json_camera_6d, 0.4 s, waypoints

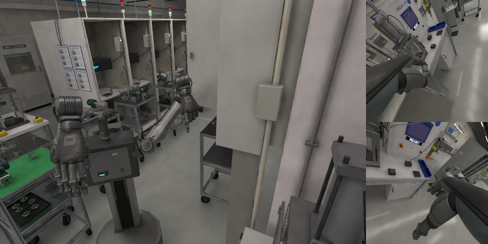R -331 187 684, 4 90 43, 28 40 -87, 114, tips 18 -13 147, 25 124 148, 5 125 149, -15 125 145, -33 123 122. L 21 14 1128, 4 90 43, -28 -40 87, 0, tips 38 -93 112, 34 -131 144, 6 -48 76, -12 -45 70, -26 -44 65. Camera 1949, -4 -90 -43
{"right": {"position": [-0.331, 0.187, 0.684], "rotation": [0.961, -0.150, 0.234, 0.276, 0.404, -0.872], "gripper": 0.114, "thumb": [0.018, -0.013, 0.147], "index": [0.025, 0.124, 0.148], "middle": [0.005, 0.125, 0.149], "ring": [-0.015, 0.125, 0.145], "little": [-0.033, 0.123, 0.122]}, "left": {"position": [0.021, 0.014, 1.128], "rotation": [-0.960, 0.150, -0.235, -0.276, -0.403, 0.873], "gripper": 0.000, "thumb": [0.038, -0.093, 0.112], "index": [0.034, -0.131, 0.144], "middle": [0.006, -0.048, 0.076], "ring": [-0.012, -0.045, 0.070], "little": [-0.026, -0.044, 0.065]}}

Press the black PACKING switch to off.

{"right": {"position": [-0.329, 0.215, 0.696], "rotation": [0.961, -0.150, 0.234, 0.276, 0.403, -0.873], "gripper": 0.114, "thumb": [0.018, -0.013, 0.147], "index": [0.025, 0.124, 0.148], "middle": [0.005, 0.125, 0.149], "ring": [-0.015, 0.125, 0.145], "little": [-0.033, 0.123, 0.122]}, "left": {"position": [0.022, 0.041, 1.142], "rotation": [-0.961, 0.150, -0.234, -0.276, -0.403, 0.873], "gripper": 0.000, "thumb": [0.038, -0.093, 0.112], "index": [0.035, -0.131, 0.144], "middle": [0.006, -0.048, 0.076], "ring": [-0.012, -0.045, 0.070], "little": [-0.026, -0.044, 0.065]}}
